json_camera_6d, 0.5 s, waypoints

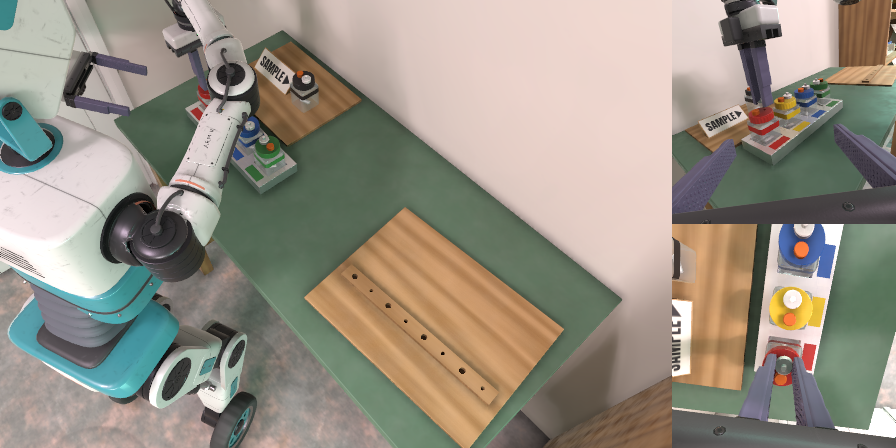R -308 -346 1255, 0 54 84, -77 54 -34, 21. L -488 -323 1246, 97 19 12, -10 84 -53, 128. Base. Camera 996, 0 -54 -84
{"right": {"position": [-0.308, -0.346, 1.255], "rotation": [0.643, 0.646, -0.412, -0.766, 0.544, -0.343], "gripper": 0.021}, "left": {"position": [-0.488, -0.323, 1.246], "rotation": [0.207, -0.507, -0.837, -0.098, 0.840, -0.533], "gripper": 0.128}, "base": [0.000, 0.000, 0.000]}

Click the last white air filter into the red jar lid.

{"right": {"position": [-0.307, -0.344, 1.258], "rotation": [0.642, 0.646, -0.413, -0.766, 0.544, -0.342], "gripper": 0.014}, "left": {"position": [-0.488, -0.323, 1.246], "rotation": [0.207, -0.507, -0.837, -0.099, 0.840, -0.534], "gripper": 0.128}, "base": [0.000, 0.000, 0.000]}
